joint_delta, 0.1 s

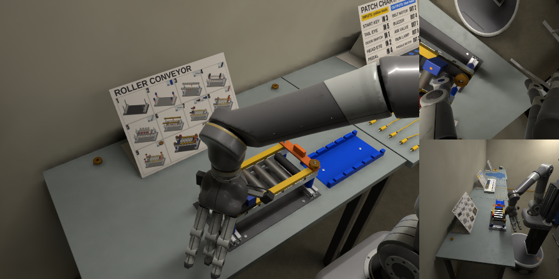R joints -8 1 33 122 -16 68 -104, 353 268 949, -3 3 -100, -58 81 4, 152, tips 0 -91 176, 30 124 157, 0 91 178, -30 124 157. Torso joints 630. Base. Camera -20 523 1635, 64 -38 -67, -52 -85 -1

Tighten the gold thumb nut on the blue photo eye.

R497489502510508499501500t500499500i500500500m500500500r500499500 B500500500
